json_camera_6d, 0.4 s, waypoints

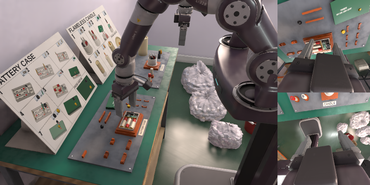R 207 -257 1095, 0 82 57, 18 -57 81, 94. L -48 60 877, 0 82 57, 61 -45 65, 66. Camera 1418, 0 -82 -58
{"right": {"position": [0.207, -0.257, 1.095], "rotation": [-0.984, -0.104, 0.144, 0.178, -0.565, 0.805], "gripper": 0.094}, "left": {"position": [-0.048, 0.060, 0.877], "rotation": [-0.792, -0.353, 0.499, 0.611, -0.451, 0.651], "gripper": 0.066}}

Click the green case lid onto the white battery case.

{"right": {"position": [0.207, -0.257, 1.095], "rotation": [-0.984, -0.105, 0.145, 0.179, -0.564, 0.806], "gripper": 0.094}, "left": {"position": [-0.084, 0.020, 0.935], "rotation": [-0.194, -0.564, 0.803, 0.981, -0.110, 0.160], "gripper": 0.066}}
